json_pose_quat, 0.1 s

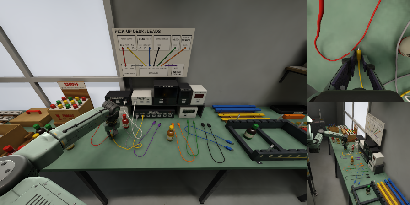R 703 281 21, 9 22 -97, 57 -81 -13, 19. Base. Head 0 33. Camera 245 0 580, 84 0 -54, 0 -100 0
{"arm": {"position": [0.703, 0.281, 0.021], "rotation": [0.094, -0.949, -0.291, -0.079], "gripper": 0.019}, "base": [0.000, 0.000, 0.000], "head": [0.001, 0.575]}

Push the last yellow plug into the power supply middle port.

{"arm": {"position": [0.703, 0.281, 0.019], "rotation": [0.095, -0.949, -0.291, -0.079], "gripper": 0.020}}
